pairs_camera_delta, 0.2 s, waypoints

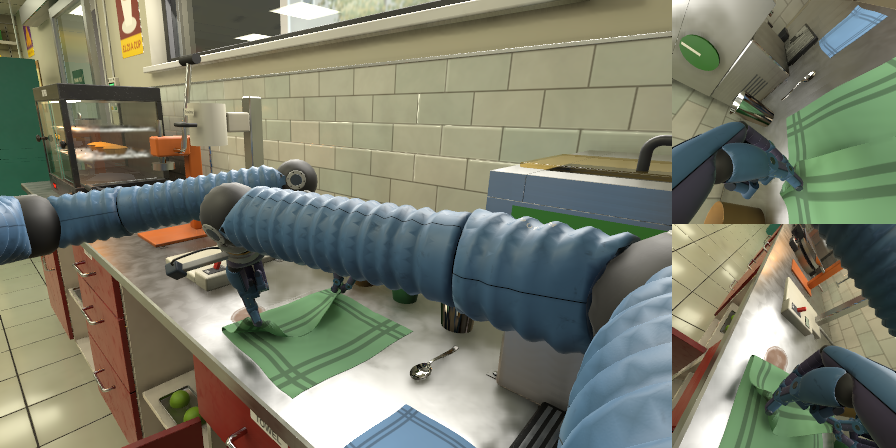R -142 164 695, 21 93 30, -30 -23 93, 0, tips 15 34 144, 15 48 141, 6 39 70, -10 36 57. L 6 130 814, -1 93 37, -94 -14 32, 0, tips 15 -34 144, 15 -49 141, 6 -37 73, -9 -36 57. Camera 1301, 1 -96 -27

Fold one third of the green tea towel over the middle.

R: position x=+3 y=+18 z=-1 rotation rx=-0.5 ry=+9.5 rz=+3.1 thumb thumb_x=+2 thumb_y=+26 thumb_z=-4 index index_x=+4 index_y=-22 index_z=-10 middle middle_x=+0 middle_y=-1 middle_z=-2 ring ring_x=+0 ring_y=+1 ring_z=+0 | L: position x=+7 y=+18 z=+2 rotation rx=-0.1 ry=-9.2 rz=-2.4 thumb thumb_x=+1 thumb_y=-19 thumb_z=-2 index index_x=+3 index_y=+16 index_z=-7 middle middle_x=+0 middle_y=+0 middle_z=-3 ring ring_x=+0 ring_y=-1 ring_z=+0
